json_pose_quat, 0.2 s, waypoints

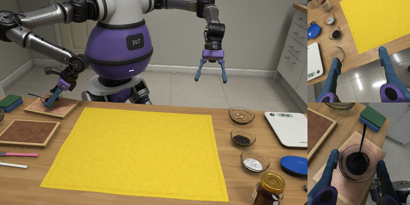R 253 -528 800, -37 -56 -74, -84 55 0, 100. L 695 -13 903, 40 -48 -78, -81 -59 -5, 100. Camera 1231 -802 1356, -64 56 -53, 65 76 2
{"right": {"position": [0.253, -0.528, 0.800], "rotation": [0.316, 0.444, -0.821, 0.171], "gripper": 0.100}, "left": {"position": [0.695, -0.013, 0.903], "rotation": [0.127, 0.838, -0.436, 0.304], "gripper": 0.100}}

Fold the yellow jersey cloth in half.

{"right": {"position": [0.255, -0.526, 0.817]}, "left": {"position": [0.697, -0.013, 0.902], "rotation": [0.129, 0.840, -0.431, 0.304]}}
